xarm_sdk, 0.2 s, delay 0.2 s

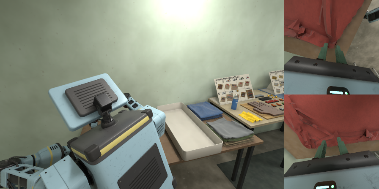R 594 -156 141, 10 1 -99, -78 62 -8, 36. L 405 93 69, 12 -10 -99, -78 61 -15, 26. Base. Camera -433 280 906, 63 -67 -40, -75 -66 -9
right.set_servo_cartesian([593.8, -156.0, 141.3, -175.6, 3.8, -128.0])
right.set_gripper_position(275)
left.set_servo_cartesian([405.0, 93.5, 68.5, -171.2, -0.2, -128.2])
left.set_gripper_position(203)
base.move(0.0, 0.0, 0.0)

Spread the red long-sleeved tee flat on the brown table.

right.set_servo_cartesian([586.5, -144.7, 94.7, -178.6, 12.0, -127.8])
left.set_servo_cartesian([445.2, 35.5, 78.8, -167.9, -0.2, -128.2])
left.set_gripper_position(234)
base.move(-0.1, 0.0, 0.0)
